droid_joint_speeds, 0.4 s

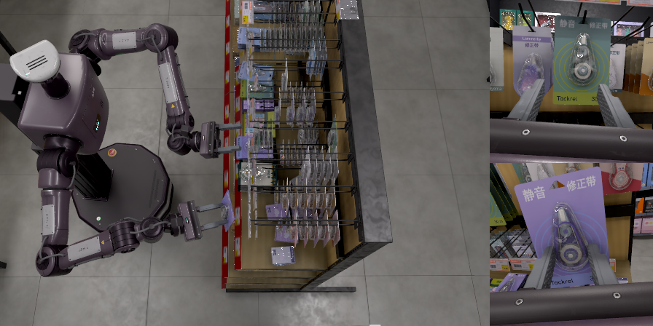R joints 19 77 9 109 -41 -1 94, 613 -359 1216, 92 35 -18, 33 -94 -11, 40. L joints 111 1 -119 87 23 -88 93, 641 -111 1236, 93 2 38, 4 -100 -5, 64. Torso joints 680. Base. Camera 689 -689 2490, -1 37 -93, 100 8 2

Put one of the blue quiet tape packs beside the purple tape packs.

[-0.02, 0.00, 0.02, -0.01, 0.00, 0.01, -0.01, 0.70, -0.44, 0.89, 0.58, 0.83, -0.20, 0.35, -0.41, 0.42, 0.000, 0.000, 0.000, 0.000]
